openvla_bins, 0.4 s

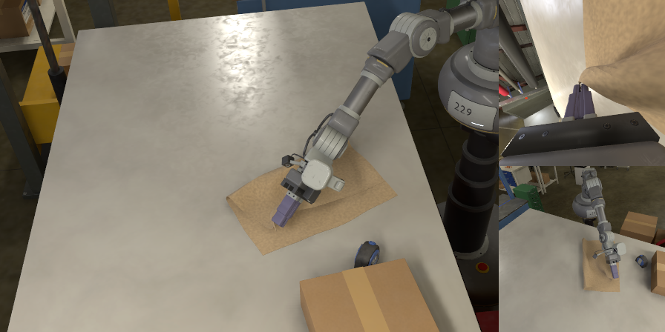R 74 131 1605, -54 84 2, 52 31 80, 2. Camera 1279, -8 -71 -69

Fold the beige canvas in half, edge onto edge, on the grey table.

125 135 130 128 128 128 0
